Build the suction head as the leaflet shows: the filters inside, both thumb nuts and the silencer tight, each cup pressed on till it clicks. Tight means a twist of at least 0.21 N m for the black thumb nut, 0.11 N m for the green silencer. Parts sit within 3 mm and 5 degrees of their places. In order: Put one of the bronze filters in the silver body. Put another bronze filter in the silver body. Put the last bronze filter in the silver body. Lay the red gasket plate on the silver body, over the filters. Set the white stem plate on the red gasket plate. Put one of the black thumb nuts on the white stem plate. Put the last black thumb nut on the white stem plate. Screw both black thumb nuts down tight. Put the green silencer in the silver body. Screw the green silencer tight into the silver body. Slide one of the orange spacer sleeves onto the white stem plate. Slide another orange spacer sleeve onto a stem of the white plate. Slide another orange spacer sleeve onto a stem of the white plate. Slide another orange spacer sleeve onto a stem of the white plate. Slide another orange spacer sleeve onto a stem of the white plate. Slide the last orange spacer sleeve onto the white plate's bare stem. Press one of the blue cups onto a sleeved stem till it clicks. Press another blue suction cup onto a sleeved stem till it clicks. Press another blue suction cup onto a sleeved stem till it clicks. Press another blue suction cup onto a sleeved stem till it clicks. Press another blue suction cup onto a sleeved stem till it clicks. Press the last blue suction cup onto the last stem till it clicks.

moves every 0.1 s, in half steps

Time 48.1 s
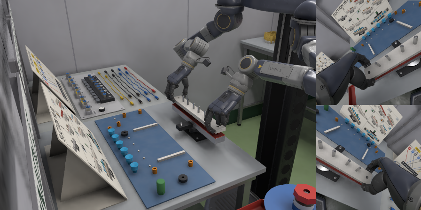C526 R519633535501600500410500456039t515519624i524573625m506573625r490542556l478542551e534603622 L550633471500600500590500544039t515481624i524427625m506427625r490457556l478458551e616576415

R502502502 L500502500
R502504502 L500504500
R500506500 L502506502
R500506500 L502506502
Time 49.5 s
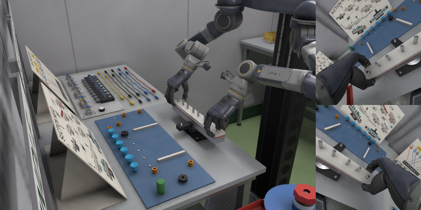C526 R519637535501600500410500456039t515519624i524573625m506573625r490542556l478542551e536604623 L550637471500600500590500543039t515481624i524427625m506427625r490457556l478458551e616578416

R502502500t499500500i500499500m500499500r500500499 Lt501500500i500501500m500501500
R502500502t500499500i500502500m500501500r500499500 Lt500501500i500498500m500499500
R502498502t500498500i500503500m500503500r500499500 Lt500502500i500497500m500497500
R502496502t501497500i500504500m500504500 L502496500t500503500i500496500m500496500
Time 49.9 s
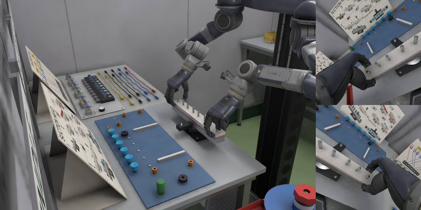C526 R519638535500600500410500456043t515517624i524575626m506575626r490541556l478542551e536604623 L550637471500600500590500544043t516483624i524425626m507425625r490457556l478458551e616579416

R502494502t500494500i500506500m500507500r500500502l500499501 L502490500t500506500i500493500m500493500r500501502l500501501e498490498
R502488500500498502500t500495500m500505500r500499503l501497503 L500478500t500505500m500495500r500504504l500500503e493482497
R500480500500496502500t500497500r500499507l501498505 L498464498t500502500r500501505l500501504
R498470498500492500500l500499503 L487450482i500499500r500501503l501503504
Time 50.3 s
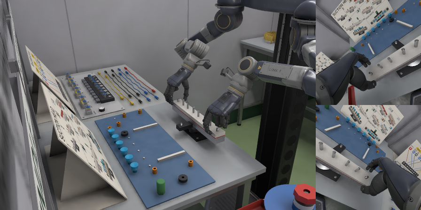C526 R519635535500600500411500455054t515512624i524581626m506581626r490540560l479539554e535603623 L550633470500600500590500544054t515488625i524419626m507419625r490460559l478459554e616575415

R493462495500486500500l500500502e480478499 L471446462r500499505l501502505
R481460485500482500500t500501500r500500502l500500502e471472497 L456462441
R468464477500480500500r500500502e470472493 L443482426
R457472471500476500500r500500502e472472491 L440502421r500500502l500500502
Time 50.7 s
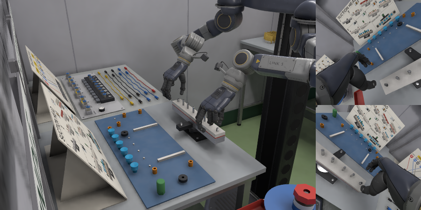C526 R515627532500600500417500444054t515512624i524581626m506581626r490540564l478539557e530598622 L540625458501600500590499543054t515488625i524419626m507419625r490459564l479461559e619568413

R450482468500474500500r500500502l501500502e474474492 L440516419
R448490466498472500500e478476491 L440526423r500501501
R447498464498470500500 L443532426500502502500r500501501
R447502464498468500500l500500501 L445540428e484512503
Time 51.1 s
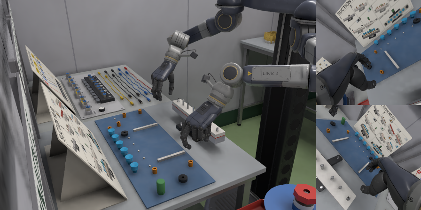C526 R503625524500600500431500428054t515512624i524581626m506581626r490540566l479539559e524592620 L527630441501600501590499543054t515488625i524419626m507419625r490459566l478461560e619569413

R448506466498466500500 L450544431
R448510466498464500500 L458544444
R448512466500464500500 L467540459
R448514466500464502500 L480532475
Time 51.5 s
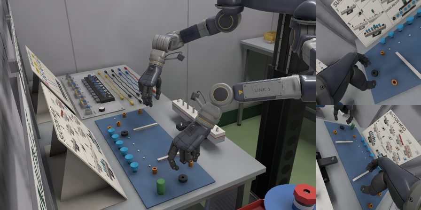C526 R491627516501600500453501412054t515512624i524581626m506581626r490540566l479539559e519589614 L517639428500600501590499543054t515488625i524419626m507419625r490460566l478461560e615573415

R450516468498464502500e477488461 L492524489
R450518468498464500500e479490457 L499512496
R450518468498464500500
R452522468498466502500 L502500502
